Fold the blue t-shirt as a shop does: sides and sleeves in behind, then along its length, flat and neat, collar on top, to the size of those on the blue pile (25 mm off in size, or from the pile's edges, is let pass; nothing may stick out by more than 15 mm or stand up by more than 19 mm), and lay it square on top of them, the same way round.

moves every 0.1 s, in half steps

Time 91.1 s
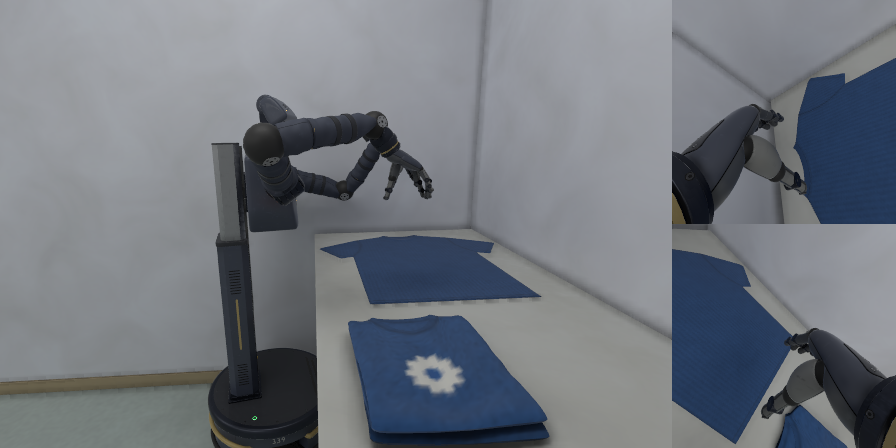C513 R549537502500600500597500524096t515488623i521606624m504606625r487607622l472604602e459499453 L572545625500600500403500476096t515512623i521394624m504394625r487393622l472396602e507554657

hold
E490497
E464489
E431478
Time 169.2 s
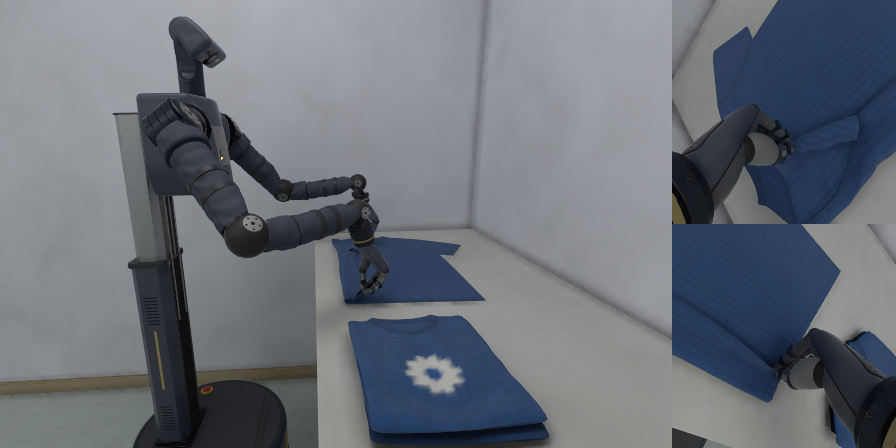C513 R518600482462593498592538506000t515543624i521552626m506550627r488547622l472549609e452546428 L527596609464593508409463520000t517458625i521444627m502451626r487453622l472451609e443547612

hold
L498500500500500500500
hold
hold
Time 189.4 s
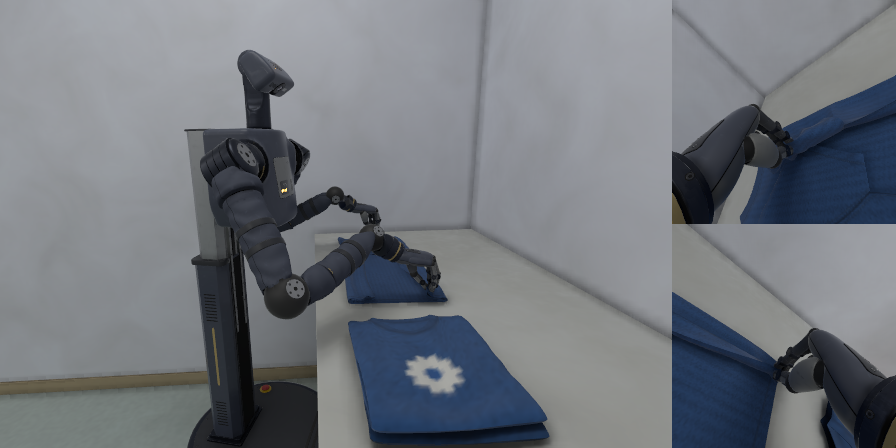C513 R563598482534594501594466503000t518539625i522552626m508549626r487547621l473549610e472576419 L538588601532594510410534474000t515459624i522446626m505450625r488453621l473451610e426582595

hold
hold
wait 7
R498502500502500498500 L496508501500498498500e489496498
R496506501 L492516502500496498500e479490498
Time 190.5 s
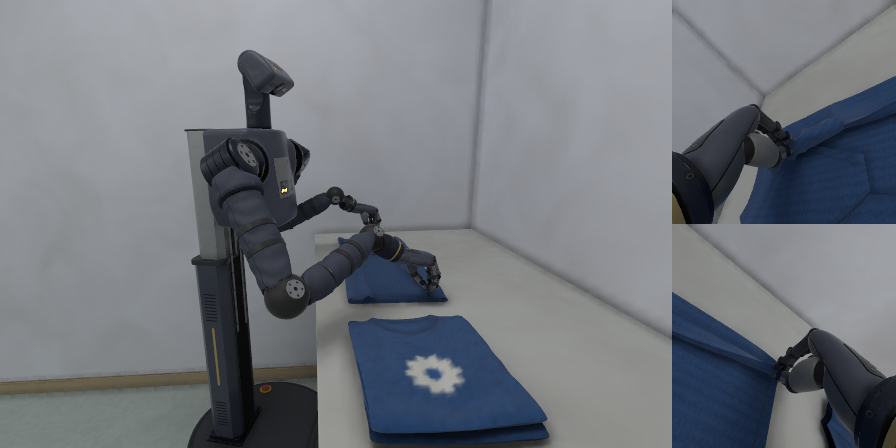C513 R563598482535594501594465503000t518539625i522552626m508549626r487547621l473549610e472577419 L538588601533594510410534473000t515459624i522446626m505450625r488453621l473451610e426582595

R496508499499500496500 L490524502502496498500e474484503
R496510499499500494500 L490526500502496498500e473482507
R494512499501500494500 L490530500502494498500e473482505
R494512499501500494500 L490532500501494496500e473482499
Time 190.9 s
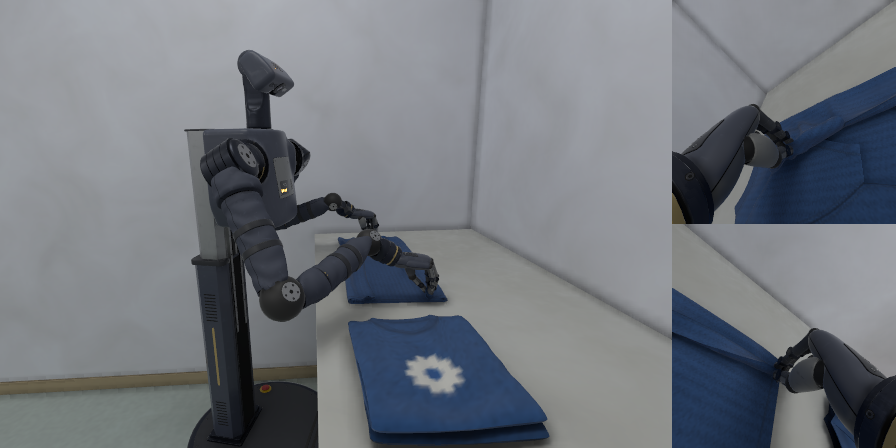C513 R562600482538592501592462503000t518539625i522552626m508549626r487547621l473549610e469578419 L535594601534593512411536470000t515459624i522446626m505450625r488453621l473451610e420578596

R494510499501500494500 L490532500501494494500e473486495
R496510499499500494500 L490528500501494494500e476488493
R496508499499500496500 L492526500503494495500e482492489
R496506499501500496500 L494520499501496496500e487496488
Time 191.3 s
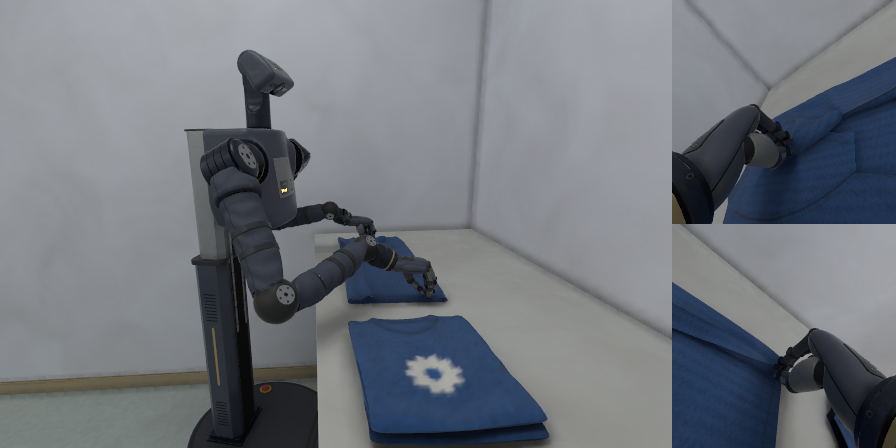C513 R561603482542591501591458503000t518539625i522552626m508549626r487547621l473549610e467579419 L534600601537592514414540467000t515459624i522446626m505450625r488453621l473451610e415575594

R498504500 L496512499e492498491
Le497500496
hold
hold
R500500500
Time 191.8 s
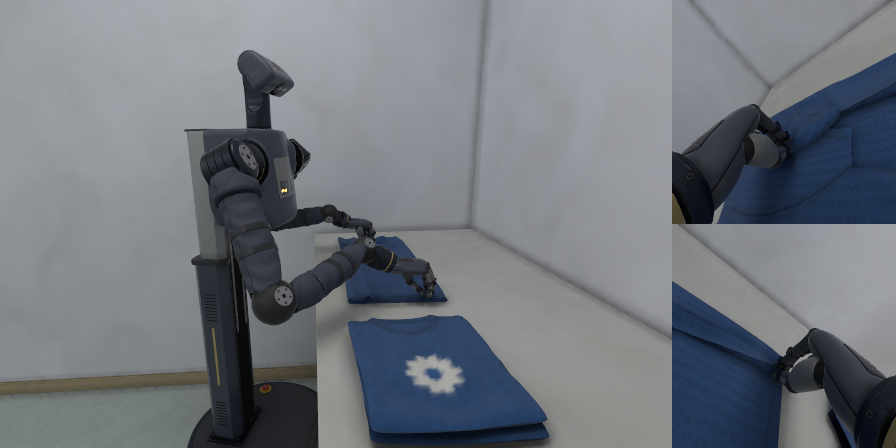C513 R561603482543590501590457503000t518539625i522552626m508549626r487547621l473549610e466579419 L533602601538591514415540466000t515459624i522446626m505450625r488453621l473451610e414575593

hold
Rt502534482i497480490m497491494r500502501l499502500 Lt505467482i498521490m499508495r500498501l499498500
Rt500516493i498494497m497501498r500509501l498510501 Lt502485493i499507496m499497498r499489501l499493500
Rt498493499i499511500m497515500r499521502l498517501 Lt501508499i500490499m499488500r499483501l498479501
Rt498484500i500515500m499520501r500515500l500517500 Lt501517500i500485499m500484500r500484500l499479500
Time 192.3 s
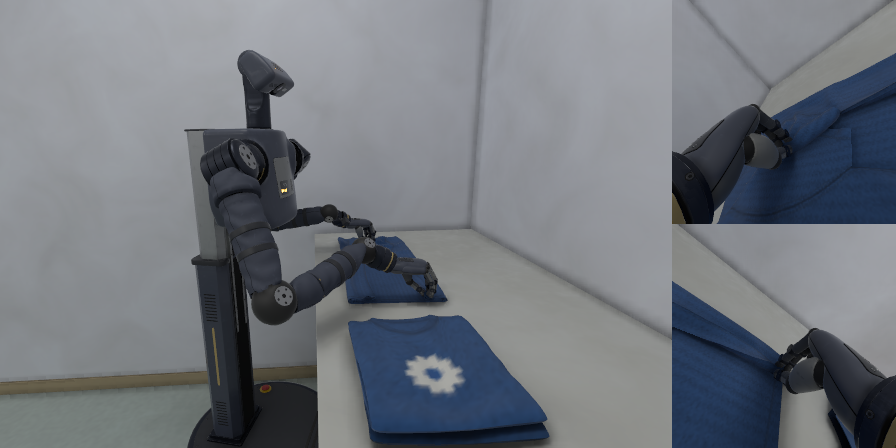C513 R561603482543590501590457503000t517540624i521555627m505552625r487553622l471555610e466579419 L533601601538591514415540466000t514458623i521445626m504447624r487447622l472446610e414575593

Rt498481501i500518500m499518501r501508499 Lt501520501i500484499m500484501r501491499l501488499
Rt499489501i500509499m500508500r501506499l501506499 Lt500512501i500492500m500492501r501492499l502495499
Rt500497501i500501499m500501500l501504499 Lt500503500r500495500
hold
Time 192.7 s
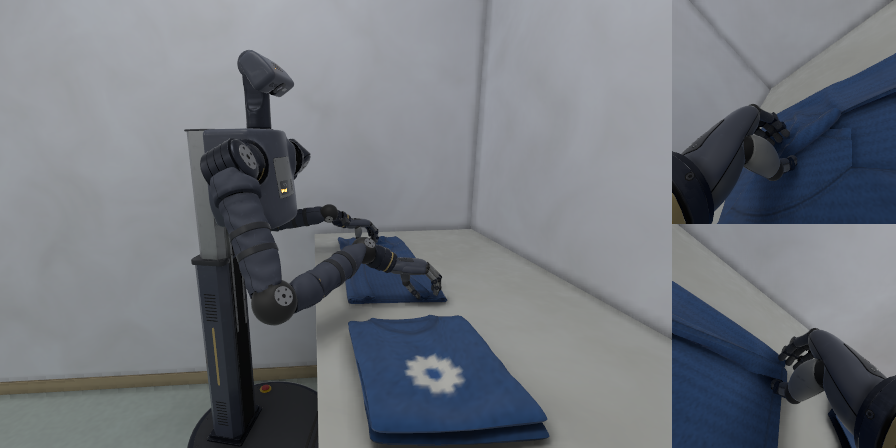C513 R561603482543590501590457503032t515524624i521571626m504571625r488568622l472570610e466579419 L533601601538591514415540466032t515477624i521430625m504430625r488432621l472429609e414575593

Rm500499500 Lt500499500i500501500
hold
Rt500500499
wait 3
R496492499498500502500e507492495 L498492500500500502500
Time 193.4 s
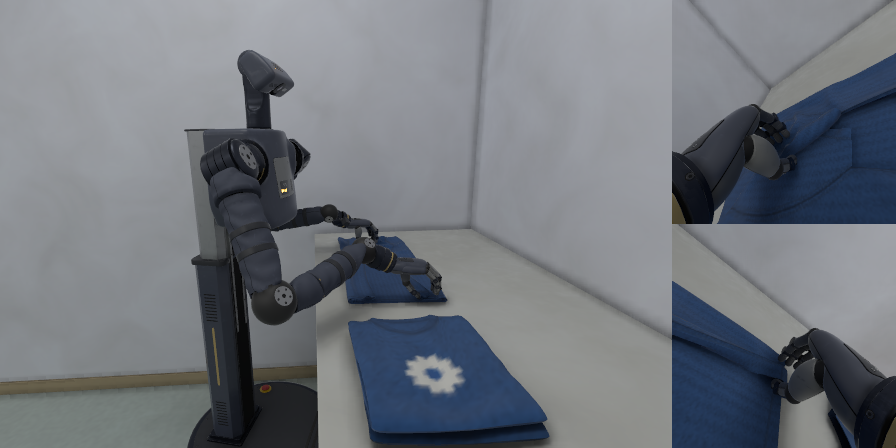C513 R561603482543590501590457503030t515524624i521569625m504570626r488570622l472572609e466579419 L533601601538591514415540466030t515476624i521431625m504430626r487430622l473428609e414575593

R492478500499500506500e515488491 L494480501498504509500
R489466498500500510500 L492468502495508515500
R488460500501500514500 L494462501493510518500
R494456499499500516500 L498460502494512520500
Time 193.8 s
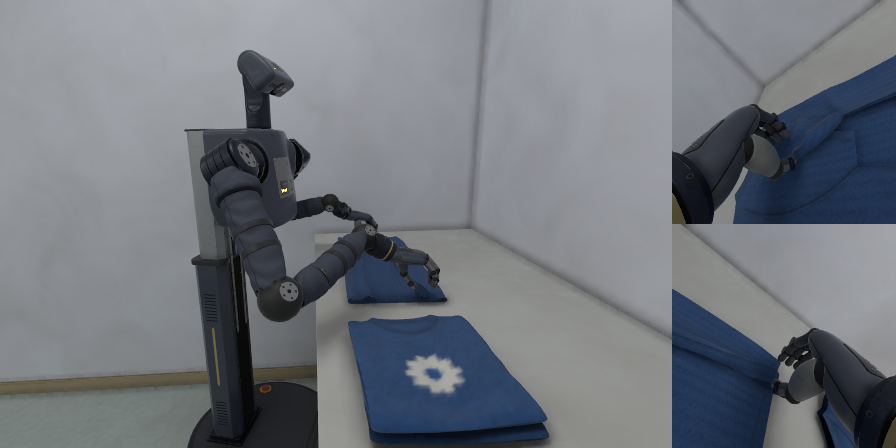C513 R559596482535594501594465503030t515524624i521569625m504570626r488570622l472572609e469577417 L531595601528595509409530470030t515476624i521431625m504431626r487430622l473428609e417572604

R499456496498500519500 L502470502495512517500
R501466496499498516500 L504486499
hold
R500496500
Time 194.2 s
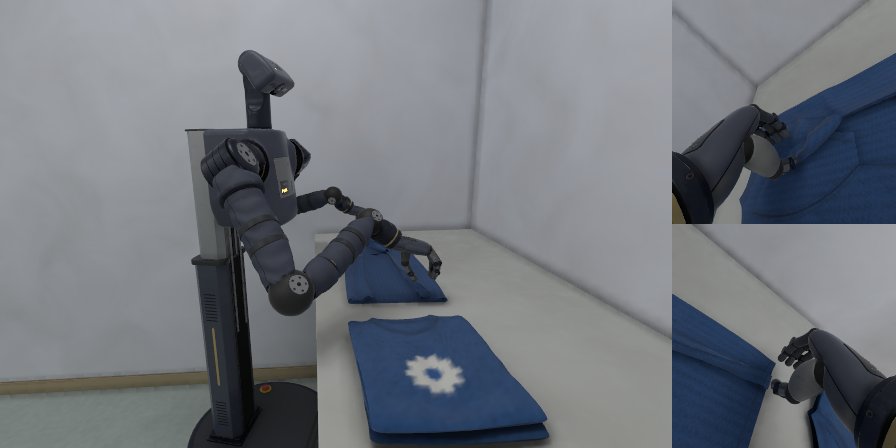C513 R558590481527596501596473504030t515524624i521569625m504570626r488570622l472572609e475573417 L532592601523597507407524474030t515476624i521431625m504431626r487430622l473428609e422569613

hold
hold
R500496500 L500496502500500502500e502490510
R500484500e502482498 L500484500e502478510
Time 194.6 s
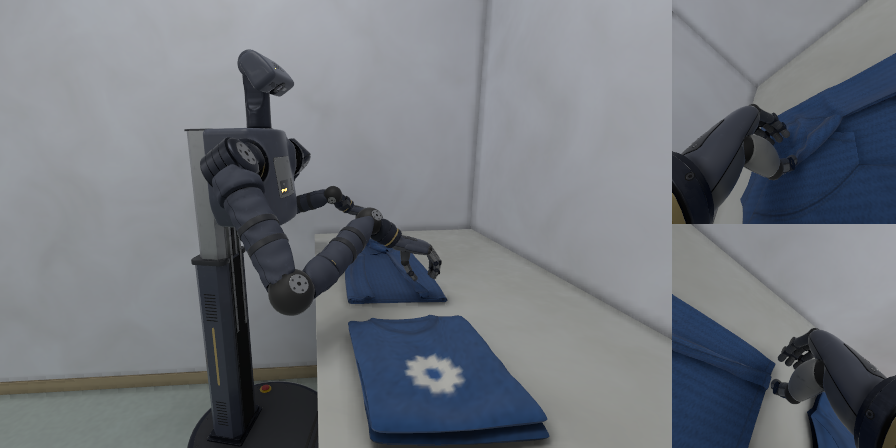C513 R558589481527596501596473504030t515524624i521569625m504570626r488570622l472572609e475573417 L532591601522597507406523474030t515476624i521431625m504431626r487430622l473428609e422568614

R500468500e502466500 L500468500e500466502
R500454500e502456500 L500456500e500458500
R500446498e504454501 L500446500e501454504
R500450500e504456499 L500448500e501456504
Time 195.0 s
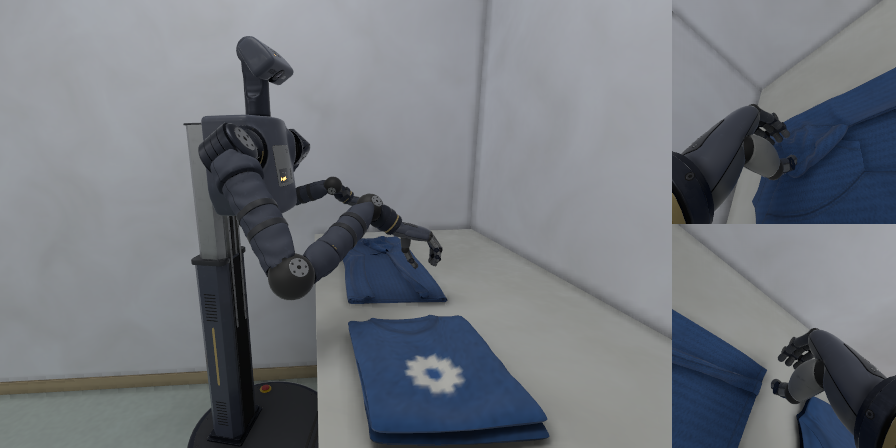C513 R558579481527596501596473504030t515524624i521569625m504570626r488570622l472572609e476565417 L532581601522597507406524474030t515476624i521431625m504431626r487430622l473428609e423560615

R500456500e502458500 L500456500e500458502
R500458500e502458502 L500458500e498458500
R500458500e500458500 L500458500e498458500
R500462500e500458500 L500462498e498458498
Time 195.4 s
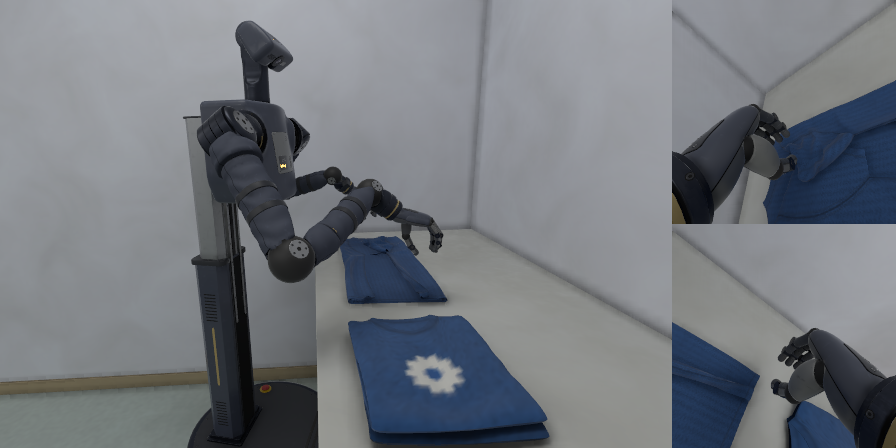C513 R559570481527596501596473504030t515524624i521569625m504570626r488570622l472572609e476555417 L532572601522597507406523474030t515476624i521431625m504431626r487430622l473428609e423550615

R500474500e496464501 L500474498e495462493
hold
hold
hold
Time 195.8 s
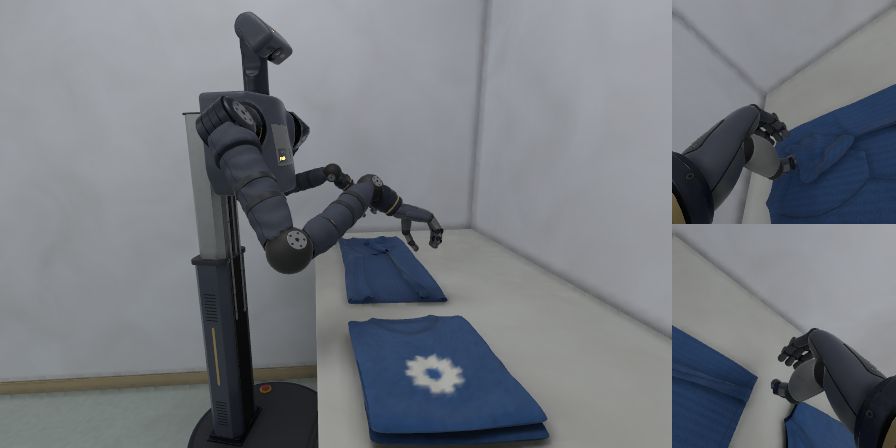C513 R558568481527596501596473504030t515524624i521569625m504570626r488570622l472572609e475551417 L532570601522597507406523474030t515476624i521431625m504431626r487430622l473428609e422546614

hold
hold
R506504511498500502500t500504501i500495500m500495500r500495500l500495500 L511504504498498502500t500496500i500505500m500506499r500505500l500505500
R513510524499500504500 L524512505499494504500
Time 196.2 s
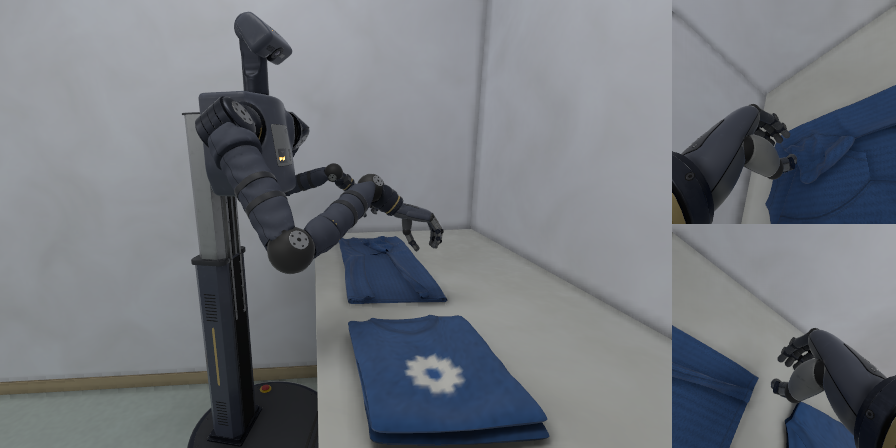C513 R559568483526597501597474504026t515526625i521567626m504567626r488567622l472569609e476551418 L533570602521598507406522473025t516474624i521433625m504434625r487433622l473431609e424546615

R519518535499502506500t500504500i500495500m500494500r500495500l500495500 L532520508497492505500i500505500m500505500r500505500l500505500
R522522540500502508500t500506500i500495500m500495500r500495500l500495500 L534524507497492507500t499497500i500505500m500504500r500505500l500505500
R523526542500500510500t500506498i500497499m500499499 L536528507497490507500
R520530541500500510500t501517495i499492497m500496498 L536530507495488507500t500497500m500502500r500502500
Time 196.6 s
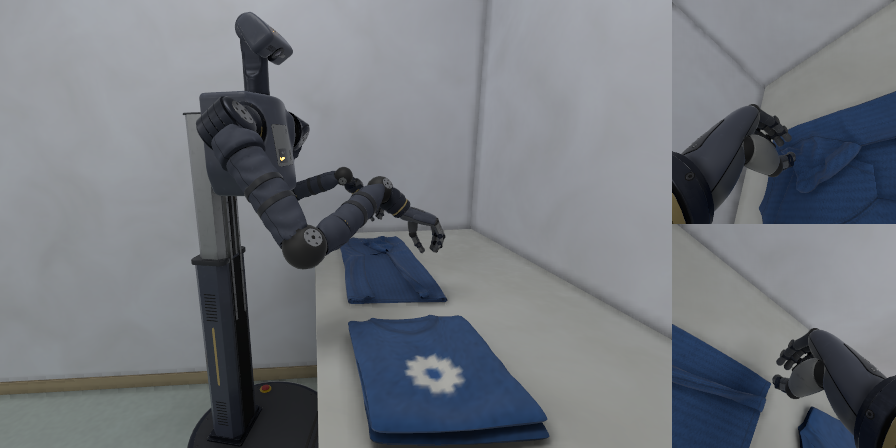C513 R564574491519598500598481504013t515533624i521561625m504562625r488562622l472563609e482552427 L541576603516599506408517465017t515470624i521439625m504439625r487439622l473436609e433552614

R520534541500500510500t500503499i500498499m500498499 L534534507496488509500t500497500
R520538539500500510500t501509497i500494499m500496499 L532538508496488509500t501494499i500504499m500502500
R517542535500502510500t502515494i500491498m500495499 L526542507496488509500t500498500i500500501m501500500
R513544532500502510500t502517493i499491497e517496535 L519542504496488509500t500494498i500503499m500502499
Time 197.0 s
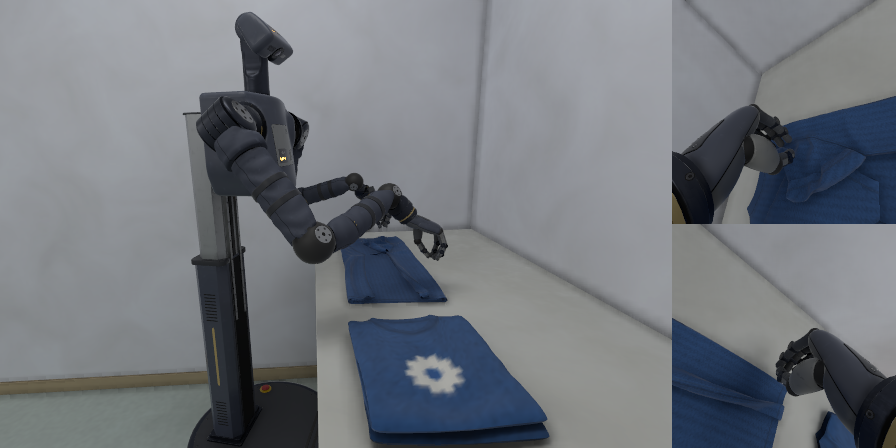C513 R568583499511599500599489503000t516546620i521555624m504557623r488561622l472563609e486553436 L547585605509600503410509457011t515466624i521440626m504440625r487439622l473437609e443556612

R507544527500500510500t499488504i500506502m500503502 L511542502498488509500t499501501i500498500m500499500
R504544520500500510500t499486505 L506542499497488507500t500502501
R501548514500500508500 L502544500497490505500
R500548512499500506500 L500542500497492505500
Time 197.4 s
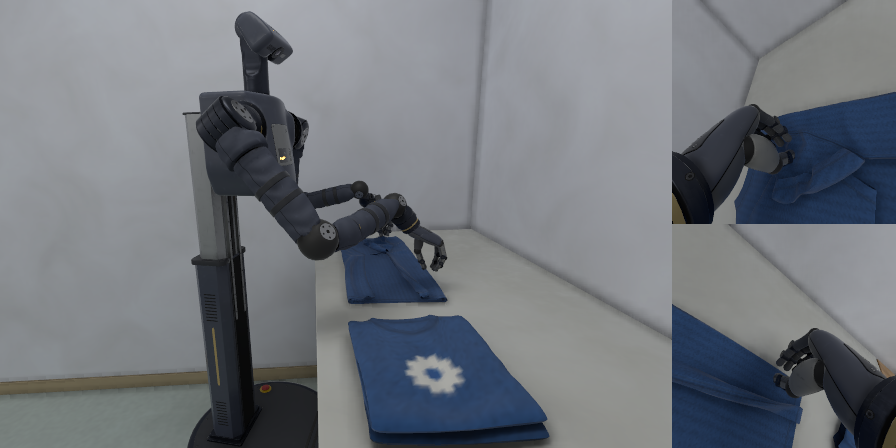C513 R568593503504600500600496503012t515533624i521560625m504560625r488561622l472563609e488553442 L548594605503600502414504449013t515467624i521439625m504439625r487439622l473437609e446560608

R500546508499500504500 L500542500497494505500e502506491
R500542508501500504500 L500538500498494502500e503506493
R501538504501500504500 L500532502500494502500
R500530502 L500526500498496502500
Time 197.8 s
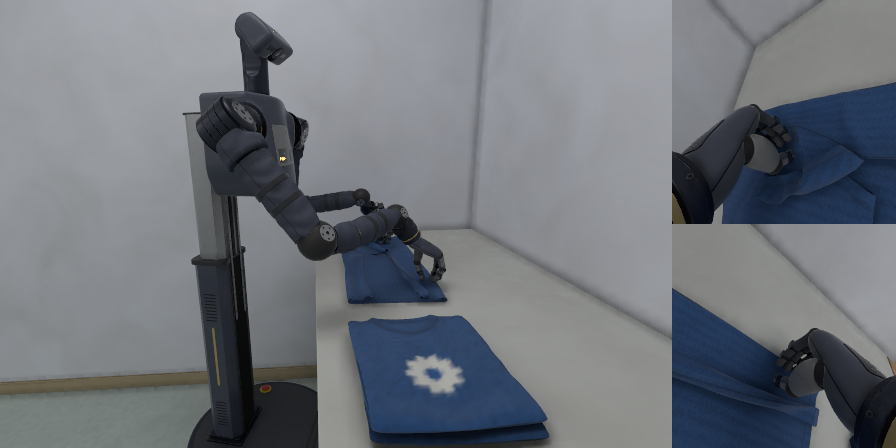C513 R568602505500600500600500503013t515533625i521560625m504560625r488561622l472563609e487554445 L548602605501600500416501446013t515467624i521439625m504439625r487439622l473437609e447561606

R500518500 L500516498
hold
hold
hold
R500500500 L493500497
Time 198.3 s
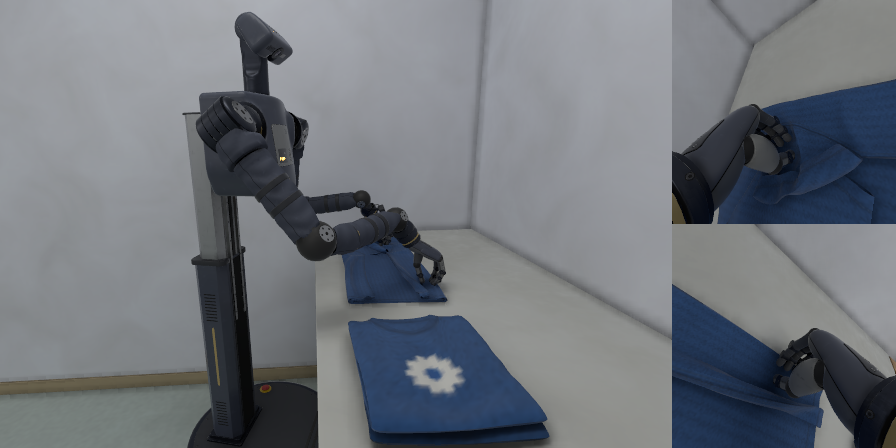C513 R568603505501600500600499503013t515533625i521560625m504560625r488561622l472563609e487554446 L548603605500600500416500445013t515467624i521439625m504439625r487439622l473437609e447562605

R500502500500500502500 L488500492
R500506500 L484500489
R500506500 L484500489
R500506500 L484502489
